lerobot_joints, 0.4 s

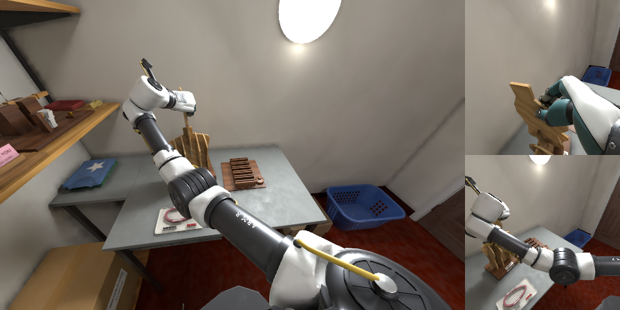R joints 73 -13 49 -57 -84 111, 732 -230 455, 75 -14 -65, -13 -99 7, 1, tips 15 40 125, 21 56 126, 4 56 125, -13 54 122, -28 52 109. Torso joints 361. Base. Head -33 36. Camera 81 -50 696, 66 -44 -61, -54 -84 2
{"j1.pos": 72.8, "j2.pos": -13.1, "j3.pos": 48.6, "j4.pos": -57.5, "j5.pos": -84.4, "j6.pos": 110.8, "grip.pos": 1, "thumb_x.pos": 14.7, "thumb_y.pos": 40.0, "thumb_z.pos": 124.9, "index_x.pos": 20.7, "index_y.pos": 56.0, "index_z.pos": 126.1, "middle_x.pos": 4.4, "middle_y.pos": 55.5, "middle_z.pos": 125.1, "ring_x.pos": -13.2, "ring_y.pos": 53.9, "ring_z.pos": 121.7, "little_x.pos": -27.7, "little_y.pos": 51.7, "little_z.pos": 109.4, "t1.pos": 360.9, "forward.pos": 0.0, "left.pos": 0.0, "turn_left.pos": 0.0, "pan.pos": -33.0, "tilt.pos": 36.0}

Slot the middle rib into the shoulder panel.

{"j1.pos": 70.5, "j2.pos": -13.3, "j3.pos": 49.6, "j4.pos": -58.0, "j5.pos": -83.4, "j6.pos": 111.7, "grip.pos": 1, "thumb_x.pos": 15.4, "thumb_y.pos": 58.8, "thumb_z.pos": 117.9, "index_x.pos": 20.1, "index_y.pos": 43.8, "index_z.pos": 121.3, "middle_x.pos": 4.5, "middle_y.pos": 52.8, "middle_z.pos": 123.7, "ring_x.pos": -12.7, "ring_y.pos": 52.3, "ring_z.pos": 120.6, "little_x.pos": -27.3, "little_y.pos": 50.8, "little_z.pos": 109.2, "t1.pos": 360.9, "forward.pos": 0.1, "left.pos": 0.1, "turn_left.pos": 0.0, "pan.pos": -32.9, "tilt.pos": 36.1}
